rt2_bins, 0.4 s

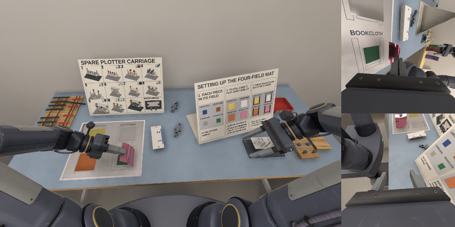R 294 -305 170, -1 73 -68, 100 0 -1, 65. L 337 181 87, 0 -82 -58, 1 -58 82, 2. Base. Head -3 50. Camera 49 -4 664, 64 -3 -77, -5 -100 0

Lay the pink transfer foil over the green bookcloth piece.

0 128 128 128 128 128 128 105 127 153 105 128 128 128 242 128 128 128 128 128
